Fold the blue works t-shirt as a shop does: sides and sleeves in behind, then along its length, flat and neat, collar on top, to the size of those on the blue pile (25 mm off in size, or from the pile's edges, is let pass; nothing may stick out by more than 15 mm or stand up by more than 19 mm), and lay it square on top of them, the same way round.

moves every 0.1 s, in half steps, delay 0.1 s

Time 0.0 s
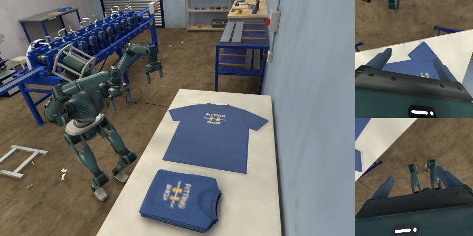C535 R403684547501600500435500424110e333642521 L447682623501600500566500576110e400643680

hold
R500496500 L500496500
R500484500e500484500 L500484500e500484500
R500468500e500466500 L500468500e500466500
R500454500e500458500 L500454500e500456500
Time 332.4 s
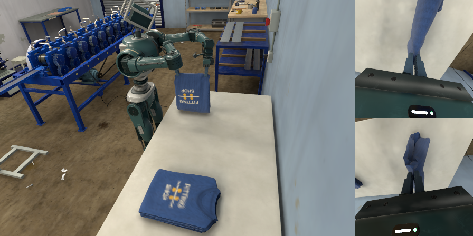C535 R490674627525596490519505598006e486622557 L537673615492600496520506598006e524626689

R508460490493488500500 L510462510494488502500
R507466488493488500500e487464492 L508466509493488500500
R505470487493486500500e482454491 L510470510493486500500
R504474485493484500500e483466490 L508472512491484501500
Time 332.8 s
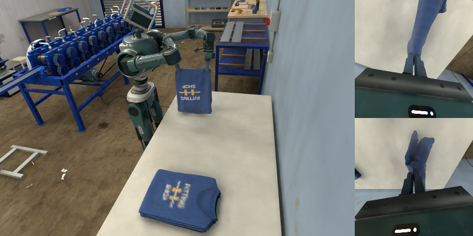C535 R491666624526596488510510599006e484614556 L539665618492599490511511599006e524623694

R505474482491482501500e487480485 L507474514491482501500
R504476478491478501500e486486483 L506476515491478501500
R506478477490476500500e480476482 L507478517489476502500
R505478475489476498500e475466481 L505478518488474501500
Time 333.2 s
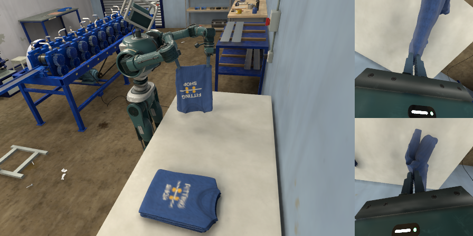C535 R492661620528595486495516599006e481609553 L540660621494598482496518598006e523621700

R508478476489474498500e477476480 L504478519489474498500
R509480474489472498500e480490477 L502480521489474498500
R511482473489472498500 L501482519489472498500
R511484473489472498500 L499484520490472500490
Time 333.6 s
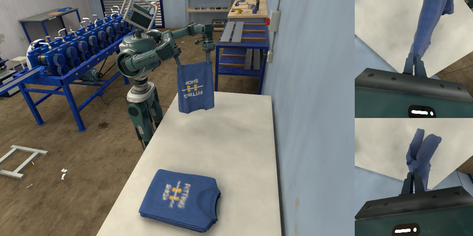C535 R494656614533593484475525594006e476604549 L541655625499596473477526594006e522621709

R512486475491472497500 L496484519491472497500
R512486475491472497500 L496486519491472497500
R515488475489472495500 L495486518491472497500
R516490477491474494500 L494488516491474497500
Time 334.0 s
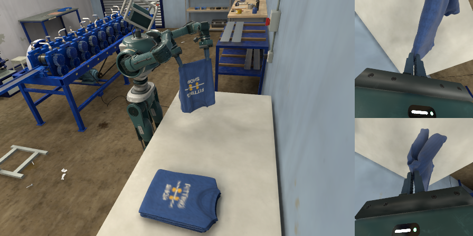C535 R497653609539591485457533584006e472605543 L540652630508594467458534584005e521620718

R514490478494476495500 L496490515492476496500
R514490481494476495500 L495490513494476495500
R515490483492476496500 L492490513494476495500
R515492483494478495500 L492492513493478497500
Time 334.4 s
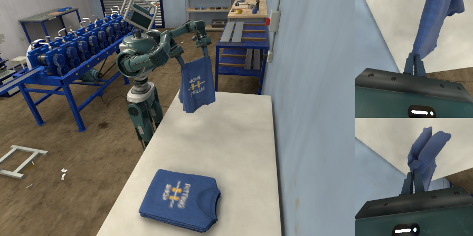C535 R500651604545588488443539572006e468606537 L539650633519591464444540573005e518619724

R516492482494478495500 L492492513493478497500
R516492482494478495500 L492492510495478496500e491488516
R516492484497480495500 L491492508497478495500e492484513
R515494487497480495500 L490492510495478493500
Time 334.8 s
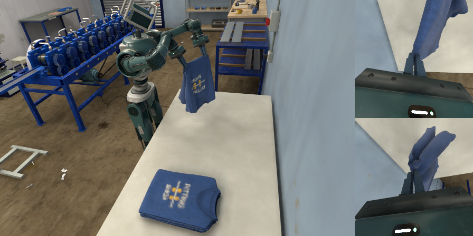C535 R504649600550586492433545560006e463609532 L537648635527589464434545561005e517617727

R515494487495480493500 L490494510495480493500
R515494487495480493500 L491494508495480496500
R517494489497480495500 L490494507496480498500
R517494489497482495500 L489494505498482497500
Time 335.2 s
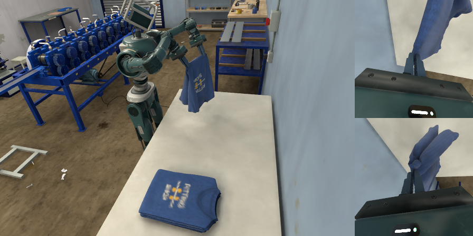C535 R507648597555584497427549548006e459612527 L535647637537586466428550548005e515615729

R517496489498482494500 L489496505498482494500
R515496490499484496500 L489498505497482495500
R513496491498484497500 L491496504497484495500
R514498493497484495500 L491496504498484497500
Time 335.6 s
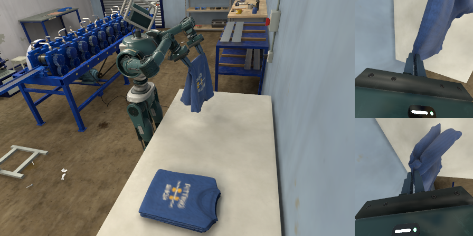C535 R511647595558582503423553537006e455615524 L533646638544584469424553537005e515613729

R513498494498484494500 L491498504499484496500
R513498494499486496500 L489500502499486496500
R513498494499488496500 L491498501498488497500
R511500495499488496500 L492498503498488497500
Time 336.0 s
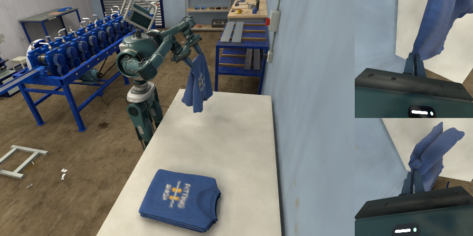C535 R514647594560580509422556527006e453618521 L530646639550583474422556527005e515611727

R509500496499488498500 L492500503499488498500
hold
hold
hold
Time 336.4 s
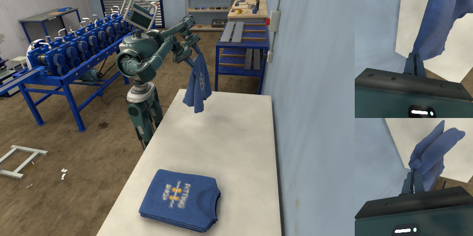C535 R516647593560579512421557522006e451619520 L529646639553582477421557522005e515610725

hold
hold
hold
hold
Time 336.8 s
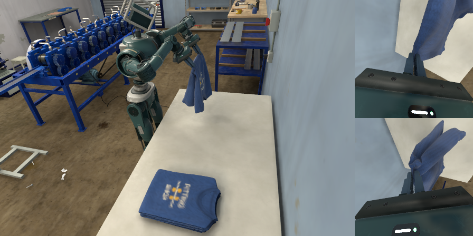C535 R515647593560579512421557522006e451619520 L529646639552582477421557522005e515610725

hold
hold
hold
hold
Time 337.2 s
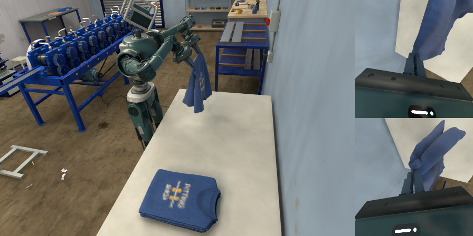C535 R515647593560579512421557522006e451619520 L529646639552582477421557522005e515610725

hold
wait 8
B500497500
B500492500
B500487500
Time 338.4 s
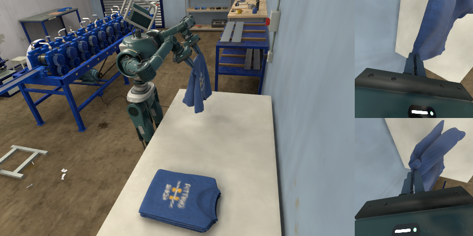C535 R515647593560579512421557522006e451619519 L529646639552582476421557522005e515610725

B500483500
B500480500
B500476500
B500473500
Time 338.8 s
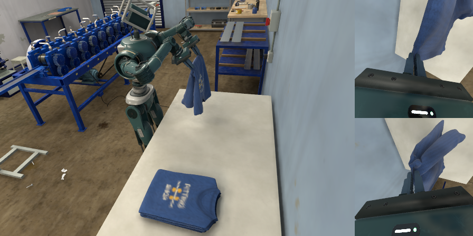C535 R514647586560579512421557522006e449619513 L527646632552582477421557522005e513610718

B500470500
B500467500
B500465500
B500464500
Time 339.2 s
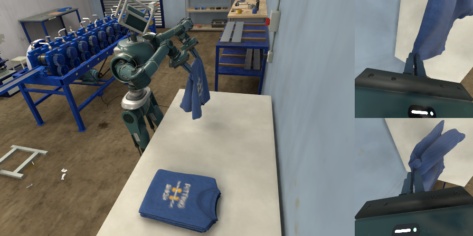C535 R510647573560579512421557522006e445619500 L524646620552582476421557522005e510610705

B500463500
B500463500
B500464501
B500464501
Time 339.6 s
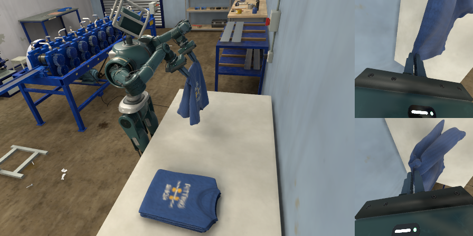C535 R506647557560579512421557522006e441619484 L519646604552582477421557522005e505610689

B500465500
B500467500
B500470500
B500472500
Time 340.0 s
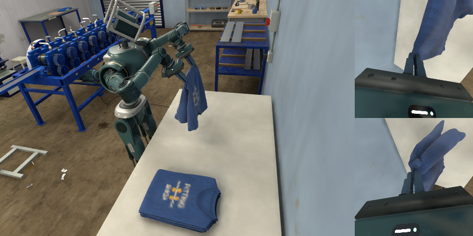C535 R501647543560579512421557522006e437619470 L515646589553582477421557522005e501610675

L499500503499500498500 B500475500
B500479500
L500500500 B500483500
B500488500
